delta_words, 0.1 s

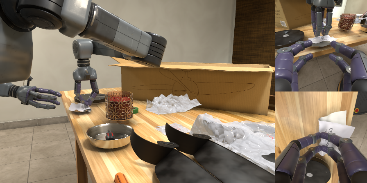R -249 255 1095, 5 100 2, -92 5 -39, 0, tips 22 -7 175, 22 6 175, -22 7 175, -22 -6 175. L -405 246 1084, 97 23 2, 2 0 -100, 50, tips 22 35 176, 22 -34 176, -22 -34 176, -22 35 176. Camera 296, 0 18 98, 100 0 0

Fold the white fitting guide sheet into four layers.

R left 3 down 6 near 2 tipleft 1t500519489i500471484m500471484r500529484 L right 0 open 1t500500500r500500500
